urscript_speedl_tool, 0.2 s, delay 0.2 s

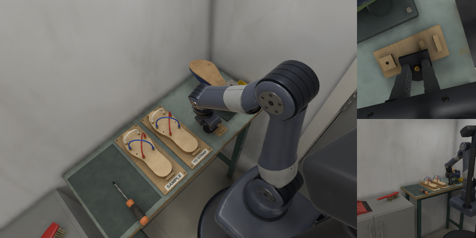R 70 853 536, 16 98 12, 62 0 -79, 20. Base. Camera 884, -6 83 55, 100 7 0

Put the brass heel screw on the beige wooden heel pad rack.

speedl(in_tool([-0.002, 0.000, -0.055, 0.00, 0.00, 0.00]), a=5)
rq_move(208)
set_base([0.000, 0.000, 0.00])
